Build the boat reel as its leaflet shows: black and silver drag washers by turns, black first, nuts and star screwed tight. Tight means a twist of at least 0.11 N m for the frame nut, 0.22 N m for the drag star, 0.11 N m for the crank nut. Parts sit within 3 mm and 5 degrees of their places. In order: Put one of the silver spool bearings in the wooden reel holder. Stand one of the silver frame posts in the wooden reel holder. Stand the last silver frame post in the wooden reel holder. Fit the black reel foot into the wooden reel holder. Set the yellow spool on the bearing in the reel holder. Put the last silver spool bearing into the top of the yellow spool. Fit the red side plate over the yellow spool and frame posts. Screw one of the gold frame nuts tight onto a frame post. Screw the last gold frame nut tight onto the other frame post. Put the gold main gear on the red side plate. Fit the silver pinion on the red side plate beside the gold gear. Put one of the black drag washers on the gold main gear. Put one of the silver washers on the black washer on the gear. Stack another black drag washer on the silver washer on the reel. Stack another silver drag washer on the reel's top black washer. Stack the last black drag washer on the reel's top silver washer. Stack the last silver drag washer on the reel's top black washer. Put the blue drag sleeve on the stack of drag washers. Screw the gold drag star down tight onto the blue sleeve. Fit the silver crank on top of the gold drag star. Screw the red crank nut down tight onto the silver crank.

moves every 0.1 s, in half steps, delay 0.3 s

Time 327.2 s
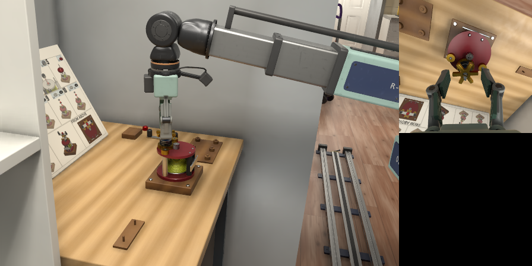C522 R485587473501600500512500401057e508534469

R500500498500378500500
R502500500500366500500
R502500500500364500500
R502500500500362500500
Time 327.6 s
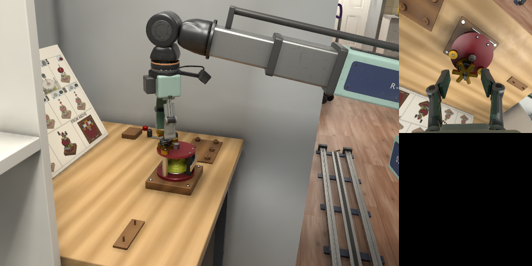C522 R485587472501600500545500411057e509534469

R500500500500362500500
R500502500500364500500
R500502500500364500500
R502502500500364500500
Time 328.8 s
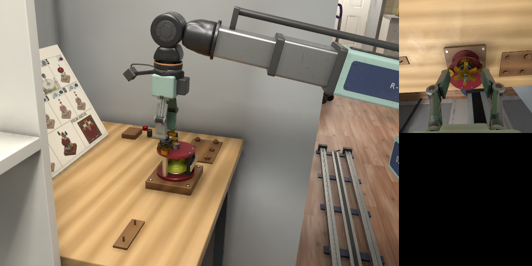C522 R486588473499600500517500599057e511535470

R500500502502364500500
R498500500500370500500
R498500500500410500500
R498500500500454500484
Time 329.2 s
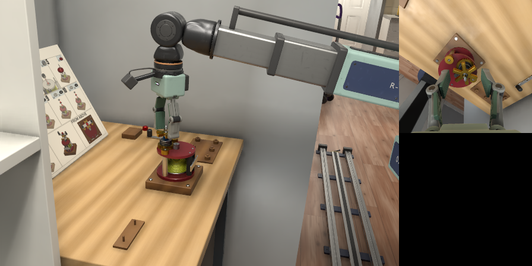C522 R486588474499600500438500579057e511534470

hold
hold
hold
hold
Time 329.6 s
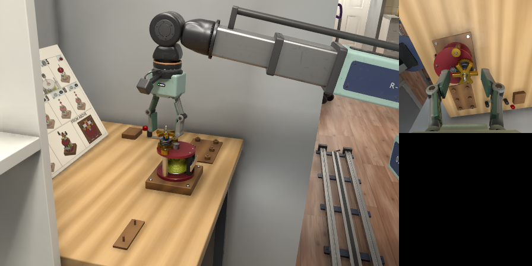C522 R485587474499600499408500539057e510534471

hold
R500500500500508500493
R500500500500546500504
R500500500500590500500
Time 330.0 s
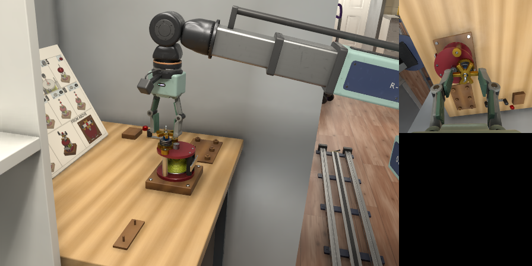C522 R485587474500600499408500539047e510534471

R500500500500622500500
R502500500500634500500
R500500498500636500500
R500500498500636500500
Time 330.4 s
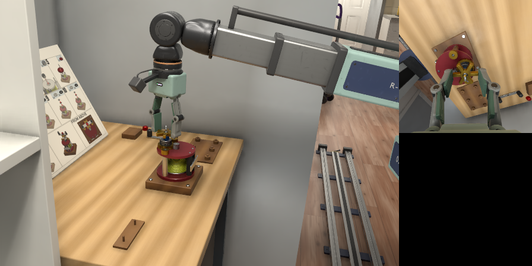C522 R486587473499600499426500567047e510534470

R500500498500636500500
R500500498500638500500
R500500498500638500500
R500500498500638500500
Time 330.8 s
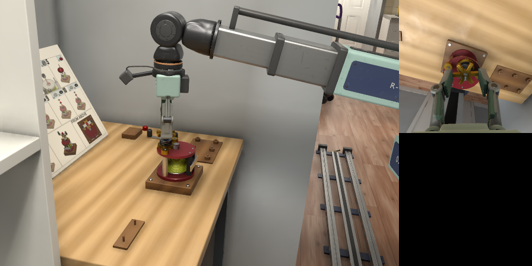C522 R486587473499600500499500600047e511534470

R498502498500636500500
R498502498500636500500
R498502498500636500500
R498502498500638500500
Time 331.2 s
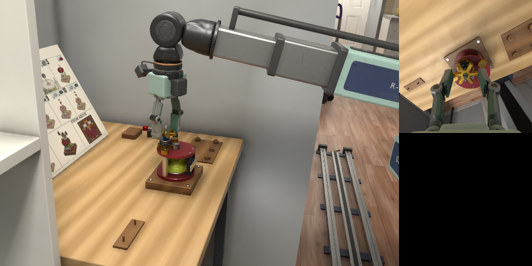C522 R486587473499600501574500567047e511534469

R498502498500638500500
R498502498500638500500
R498502498500636500500
R498502498500636500500
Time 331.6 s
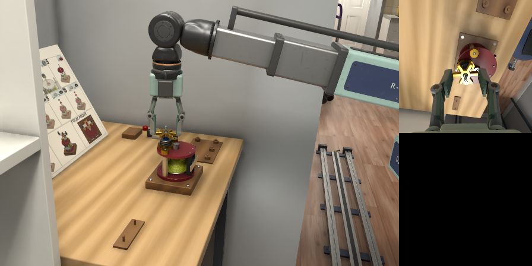C522 R485588472500600501599500490047e510534469

R498502500500636500500
R498502500500630500500
R498502500500590500500
R498502500500546500500
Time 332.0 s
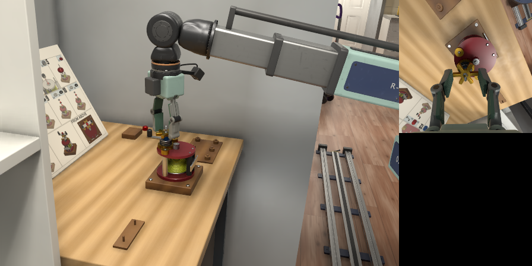C522 R485588472501600501559500419047e509534469

hold
hold
hold
hold
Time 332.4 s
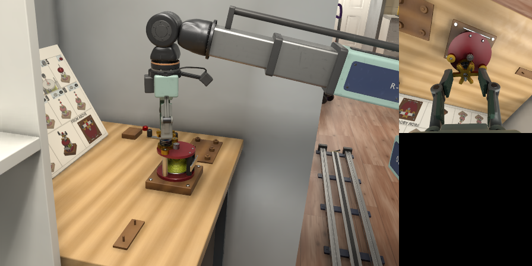C522 R485588473502600500513500401047e508534469

R498502500500500502514
R498502500500500502510
hold
hold
R500500500500492500500
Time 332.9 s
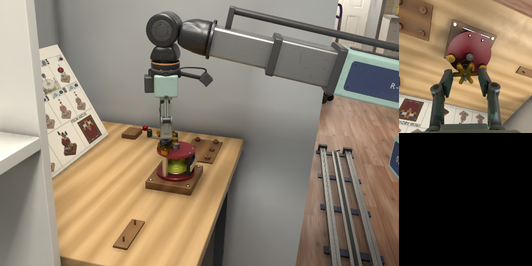C522 R485588473501600500512500401053e509534470

R500500500500452500500
R500500500500408500500
R500500498500378500500
R500502498500368500500
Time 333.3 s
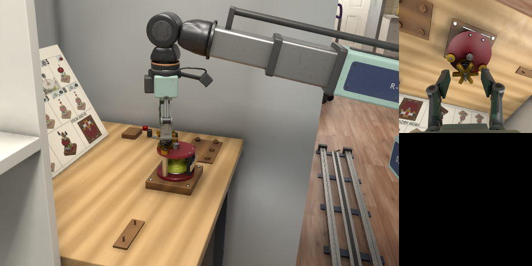C522 R485588473501600500516500401057e509535470

R502502498500364500500
R502500500500364500500
R502500500500362500500
R500498500500364500500
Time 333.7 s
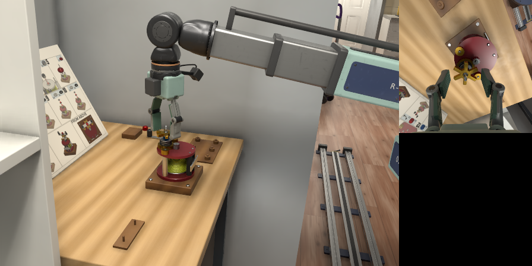C522 R485588472501600500577500436057e509535469

R502500500502364500500
R502500500502364500500
R502500500500362500500
R500498502500362500500
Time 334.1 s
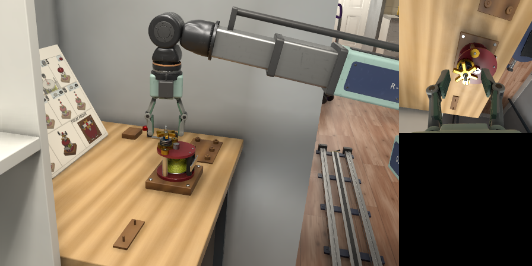C522 R486588472500600501599500514057e510535469

R500498502500362500500
R500498502500364500500
R500500500500364500500
R500500500500364500500
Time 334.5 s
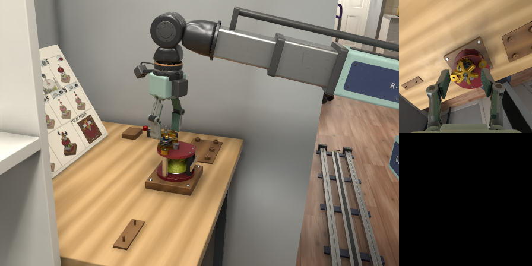C522 R486588473499600501546500589057e511535469

R500500500500364500500
R500500500500364500500
R500500502502362500500
R500500500502370500500
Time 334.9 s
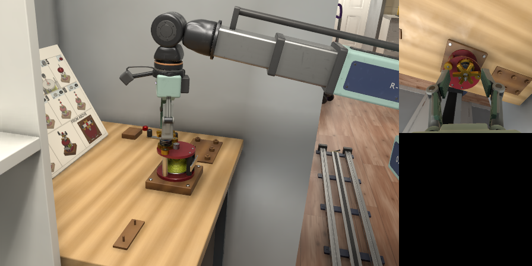C522 R486588473499600500475500597057e511535470

R500500500500410500500
R498500500500454500484
hold
hold
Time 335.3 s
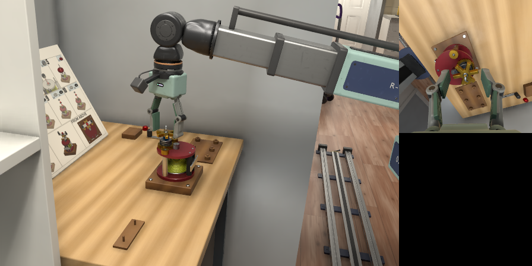C522 R486588473499600499413499549057e511535470

hold
R500500500
hold
R500500500500508500493
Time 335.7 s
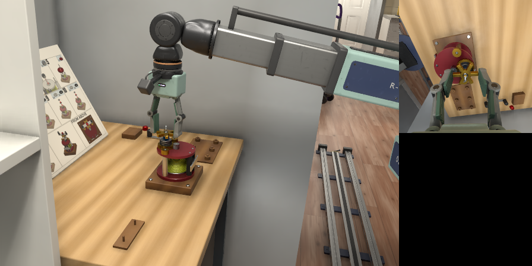C522 R485588473499600499408500538047e510535471

R500500500500550500504
R500500500500598500500
R500500500500630500500
R500500498500642500500
R500500498500644500500
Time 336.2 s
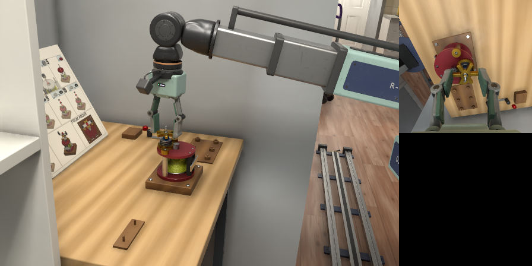C522 R485588473499600499411500546047e510534470

R500500498500646500500
R500502498500646500500
R498502498500646500500
R498502498500646500500
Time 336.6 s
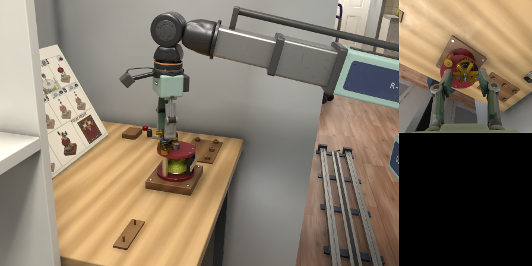C522 R486588473499600500474500597047e511535470

R498502498500646500500
R498500498500646500500
R498500498500638500500
R498500498500598500500
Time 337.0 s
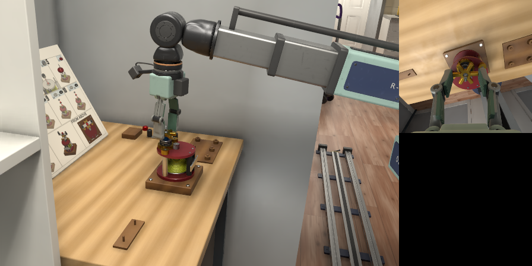C522 R486588473499600501559500581047e511535469

hold
hold
hold
hold
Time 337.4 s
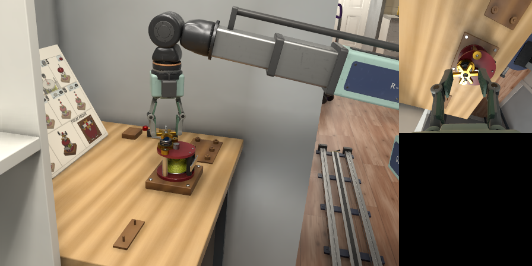C522 R486588472500600501599499514047e510535469

R498500498500502500515
R498500498500502500508
hold
hold
R500498500
